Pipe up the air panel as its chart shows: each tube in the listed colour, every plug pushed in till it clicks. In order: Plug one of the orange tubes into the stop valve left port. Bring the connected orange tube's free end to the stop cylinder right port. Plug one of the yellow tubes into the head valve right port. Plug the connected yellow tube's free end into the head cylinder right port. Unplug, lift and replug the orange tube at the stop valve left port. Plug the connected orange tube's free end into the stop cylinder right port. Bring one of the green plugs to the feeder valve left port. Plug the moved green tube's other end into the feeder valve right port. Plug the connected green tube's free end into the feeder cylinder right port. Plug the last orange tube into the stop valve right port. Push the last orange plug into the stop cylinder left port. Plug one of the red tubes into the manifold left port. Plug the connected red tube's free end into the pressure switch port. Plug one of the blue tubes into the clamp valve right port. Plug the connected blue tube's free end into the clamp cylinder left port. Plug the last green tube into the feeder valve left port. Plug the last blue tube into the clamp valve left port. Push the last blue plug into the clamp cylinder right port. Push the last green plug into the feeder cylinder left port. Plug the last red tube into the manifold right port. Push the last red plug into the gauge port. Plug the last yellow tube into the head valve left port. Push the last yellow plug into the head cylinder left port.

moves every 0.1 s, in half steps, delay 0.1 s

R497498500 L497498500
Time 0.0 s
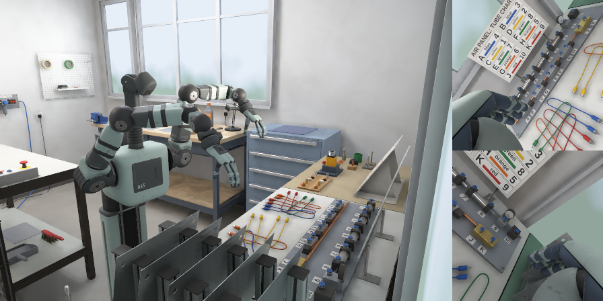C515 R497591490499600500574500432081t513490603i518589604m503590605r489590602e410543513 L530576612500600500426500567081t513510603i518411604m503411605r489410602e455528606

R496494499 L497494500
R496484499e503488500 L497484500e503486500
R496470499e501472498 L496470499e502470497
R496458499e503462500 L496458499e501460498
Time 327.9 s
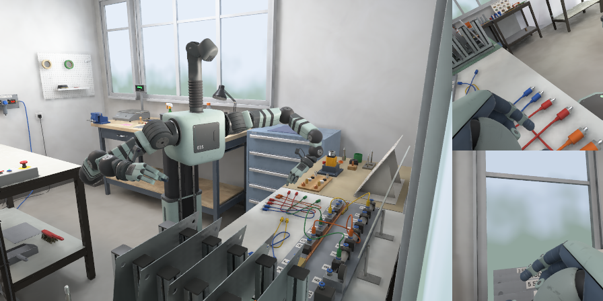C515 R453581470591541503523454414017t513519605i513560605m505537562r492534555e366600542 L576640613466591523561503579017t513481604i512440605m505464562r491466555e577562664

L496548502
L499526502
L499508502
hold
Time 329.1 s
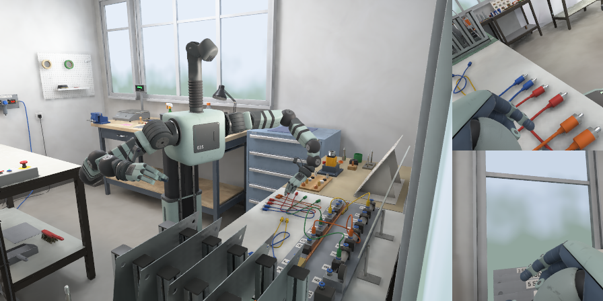C515 R453581470591541503523454414017t513519605i513560605m505537562r492534555e366600542 L574650613466591522560503580017t513481604i512440605m505464562r491466555e578565661

L453510512500494500500t499501500
L449522514498492499500t500493499i501507499m500500499r500500499
L459530511498492499500t500500501i500500501m499500500r501500500
L477528507500494500500t500499500i500501500m500500501
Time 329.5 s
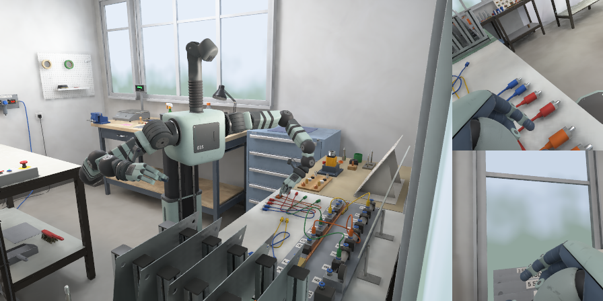C515 R453581470591541503523454414017t513519605i513560605m505537562r492534555e366600542 L566654615465592521556503583013t513479604i513443605m505464562r491466555e575568669

L492522504t501490498i502510498m500500499r500500499
Lt500499500i500502500m501500500r499500500
L499502502t500495499i500505499
Lt499505501i499495501m500500501r500500501
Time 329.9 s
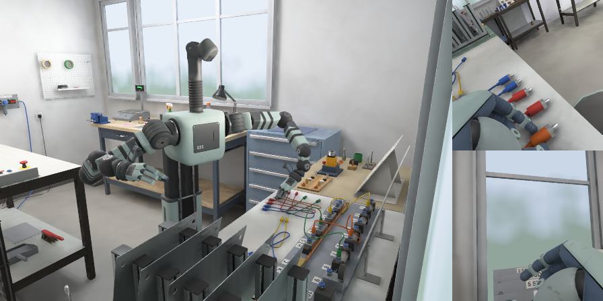C515 R453581470591541503523454414017t513519605i513560605m505537562r492534555e366600542 L564658615465591520555502584005t513474603i514448604m505464562r492466555e576569669

Lt499505501
L499500502t499506502
hold
Lt499504501
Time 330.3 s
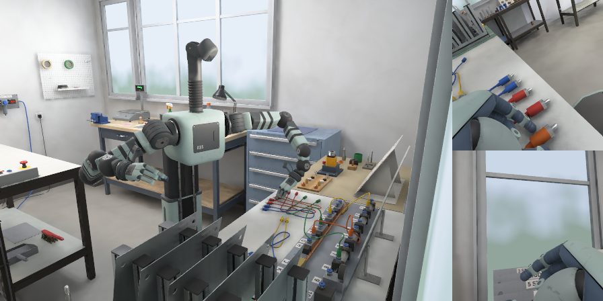C515 R453581470591541503523454414017t513519605i513560605m505537562r492534555e366600542 L564658615465591520555503584011t513477604i513444605m505464563r492466556e575569669

hold
Lt499504500
hold
hold
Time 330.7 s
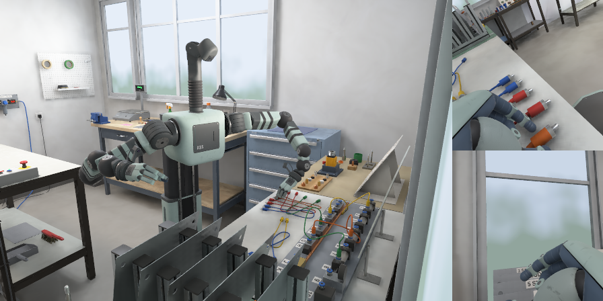C515 R453581470591541503523454414017t513519605i513560605m505537562r492534555e366600542 L564658615465591520555502584011t513477605i513443605m505464563r492466556e575569669

Lt498504501
L499502502502502501500
L500504500507506508500
L500508497511510516500t498503500
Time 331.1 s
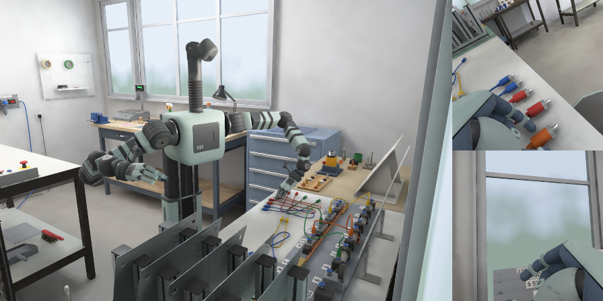C515 R453581470591541503523454414017t513519605i513560605m505537562r492534555e366600542 L564658615465591521555502583013t513479605i513443605m505464563r492466556e576569668

L500512497514514518500
L498514499514514518500t497501500
L497514500514514518500
L497516500514512518500t497495499i500502500
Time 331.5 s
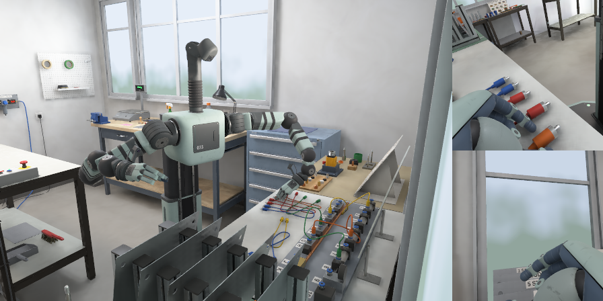C515 R453581470591541503523454414017t513519605i513560605m505537562r492534555e366600542 L564658614457584533562502578015t516481605i513444605m505464563r492466556e580568654

L496516502509508512500t498488497i501508498m500500498r500500498
L496514505502504504500t497482495i501512496m500500497
L498512509t497485496i501510497r500500497
Lt497495499i500504499m500500497
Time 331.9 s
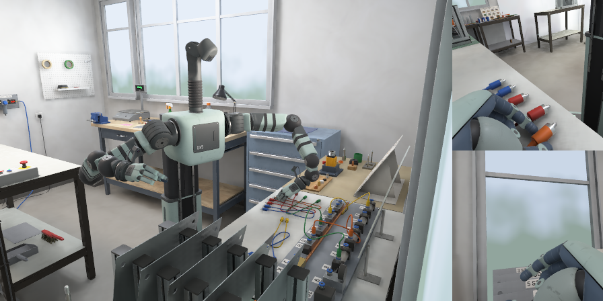C515 R453582470591541503523455414017t513519605i513560605m505537562r492534555e366600542 L563658613451577540566503575004t516473603i514450603m505464561r492466554e582569644

Lt497497500i500503500m500500497r500500498
Lt497498500i500502500r500500498
Lt497501500i500500501m500500497r500500498
Lt497499500i500502500r500500498
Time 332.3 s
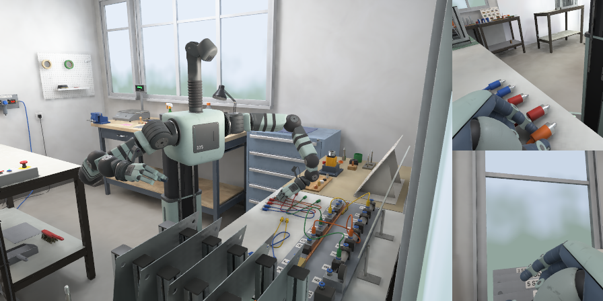C515 R453582470591541503523454414017t513519605i513560605m505537562r492534555e366600542 L563658613451578540567503575003t516472603i514450604m505463557r492466552e582569644

Lt498493498i501507498r500499498
Lt498489496i501510496m500499498
Lr500499498
Lt498488496i501512496m500499498
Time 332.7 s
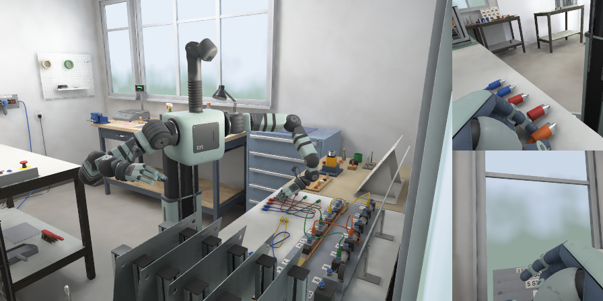C515 R453581470591541503523454414017t513519605i513560605m505537562r492534555e366600542 L563658613451578540567503575003t516472603i514450604m505463555r492465549e582569644

Lr500499498
hold
hold
hold
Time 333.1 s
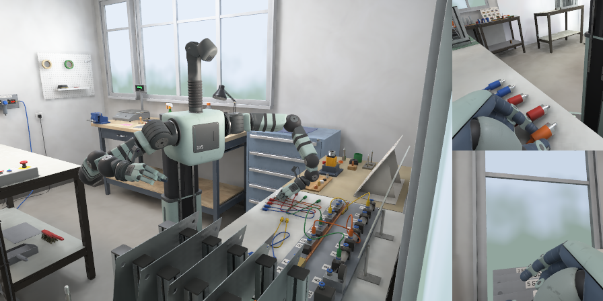C515 R453581470591541503523454414017t513519605i513560605m505537562r492534555e366600542 L563658613451578540567503575003t516472603i514450604m506462553r492464547e582570644

hold
hold
hold
hold
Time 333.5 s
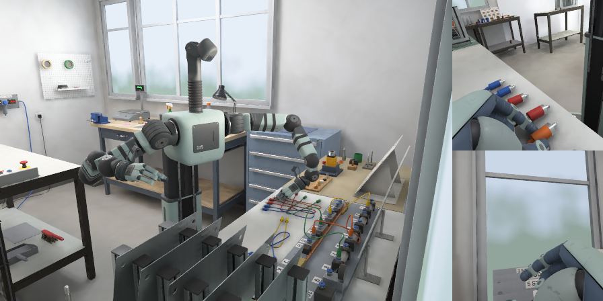C515 R453581470591541503523454414017t513519605i513560605m505537562r492534555e366600542 L563658613451578540567503575003t516472603i514450604m506462553r492464547e582570644

hold
hold
hold
hold
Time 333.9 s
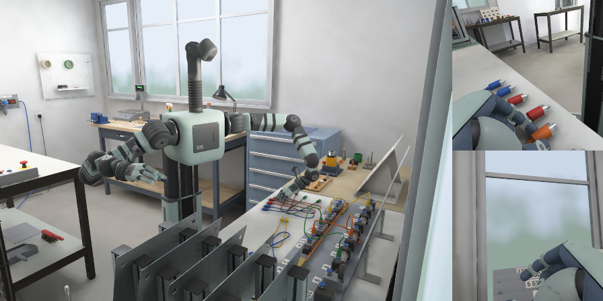C515 R453581470591541503523454414017t513519605i513560605m505537562r492534555e366600542 L563658613451578540567503575003t516472603i514450604m506462553r492464547e582570644

hold
hold
hold
hold
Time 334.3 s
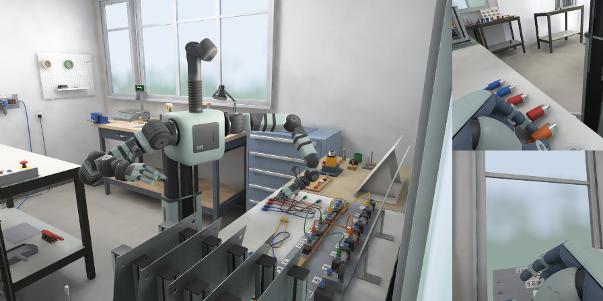C515 R453581470591541503523454414017t513519605i513560605m505537562r492534555e366600542 L563658613451578540567503575003t516472603i514450604m506462553r492464547e582570644

hold
hold
hold
hold
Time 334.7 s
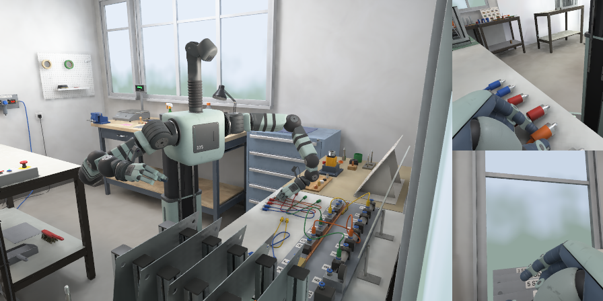C515 R453581470591541503523454414017t513519605i513560605m505537562r492534555e366600542 L563658613451578540567503575003t516472603i514450604m506462553r492464547e582570644

hold
hold
hold
hold
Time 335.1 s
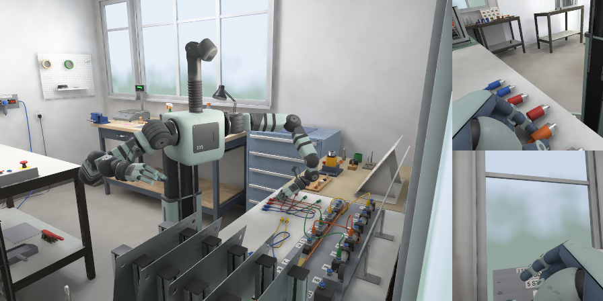C515 R453581470591541503523454414017t513519605i513560605m505537562r492534555e366600542 L563658613451578540567503575003t516472603i514450604m506462553r492464547e582570644

hold
hold
hold
hold
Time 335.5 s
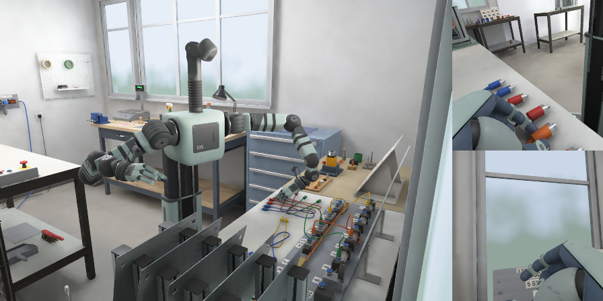C515 R453581470591541503523454414017t513519605i513560605m505537562r492534555e366600542 L563658613451578540567503575003t516472603i514450604m506462553r492464547e582570644

hold
hold
hold
hold
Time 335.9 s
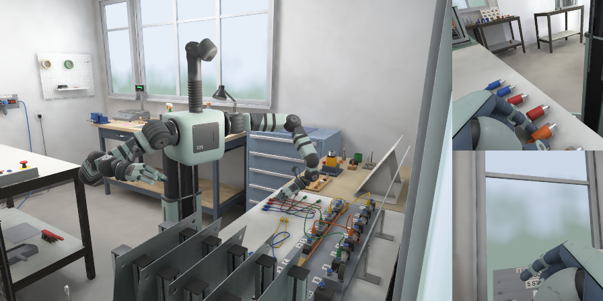C515 R453581470591541503523454414017t513519605i513560605m505537562r492534555e366600542 L563658613451578540567503575003t516472603i514450604m506462553r492464547e582570644

hold
hold
hold
hold
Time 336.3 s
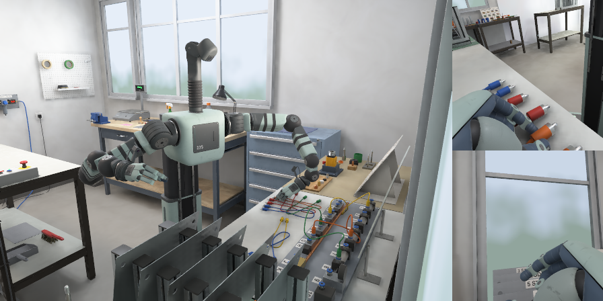C515 R453581470591541503523454414017t513519605i513560605m505537562r492534555e366600542 L563658613451578540567503575003t516472603i514450604m506462553r492464547e582570644

hold
hold
hold
hold
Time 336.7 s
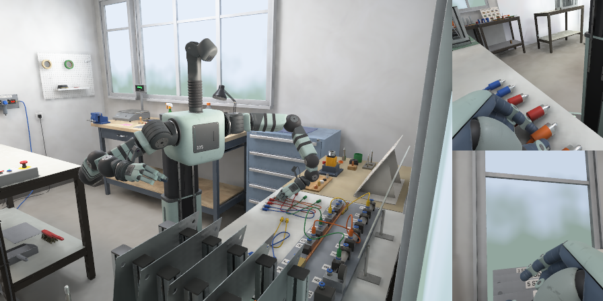C515 R453581470591541503523454414017t513519605i513560605m505537562r492534555e366600542 L563658613451578540567503575003t516472603i514450604m506462553r492464547e582570644

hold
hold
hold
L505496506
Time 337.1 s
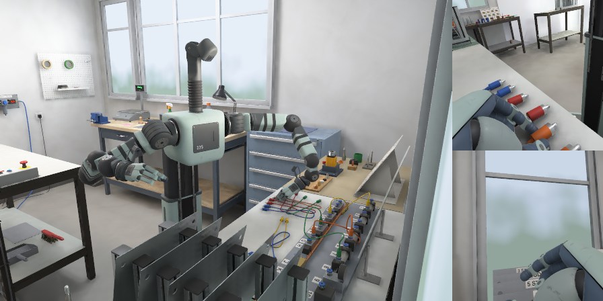C515 R453581470591541503523454414017t513519605i513560605m505537562r492534555e366600542 L563658613451578540567503575003t516472603i514450604m506462553r492464547e582570644

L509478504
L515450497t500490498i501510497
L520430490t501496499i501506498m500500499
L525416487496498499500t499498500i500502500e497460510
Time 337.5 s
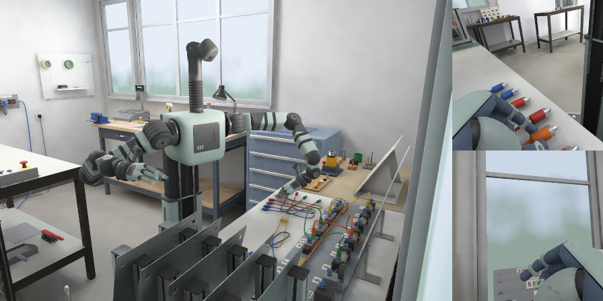C515 R453581470591541503523454414017t513519605i513560605m505537562r492534555e366600542 L566651613452578540566503575000t514466602i514456602m506462553r492464547e582564646

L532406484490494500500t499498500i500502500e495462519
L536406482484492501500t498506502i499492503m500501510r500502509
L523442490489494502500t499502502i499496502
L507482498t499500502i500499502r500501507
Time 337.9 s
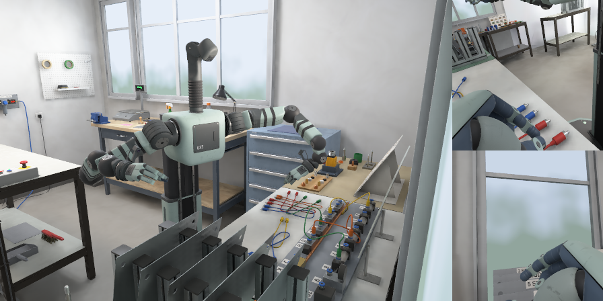C515 R453581470591541503523454414017t513519605i513560605m505537562r492534555e366600542 L573632608450581531563509577000t513469603i514452604m506464557r492466551e580556650

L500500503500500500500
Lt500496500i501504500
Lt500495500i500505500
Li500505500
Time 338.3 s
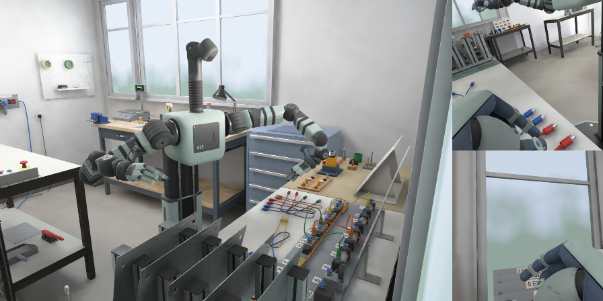C515 R453581470591541503523454414017t513519605i513560605m505537562r492534555e366600542 L573631608450581530563510577000t513467605i514453605m506463562r492466555e580556650

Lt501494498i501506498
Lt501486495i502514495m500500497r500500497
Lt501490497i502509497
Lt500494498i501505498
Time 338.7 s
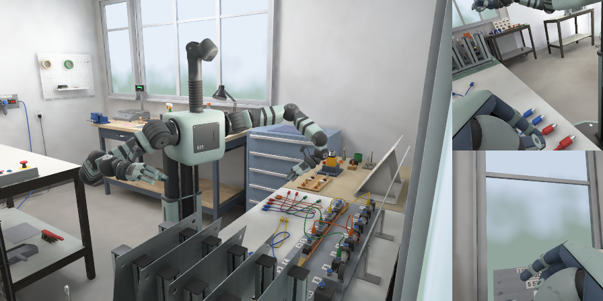C515 R453581470591541503523454414017t513519605i513560605m505537562r492534555e366600542 L573631609450581531563510577000t513464604i514456606m506463562r492466555e580556650

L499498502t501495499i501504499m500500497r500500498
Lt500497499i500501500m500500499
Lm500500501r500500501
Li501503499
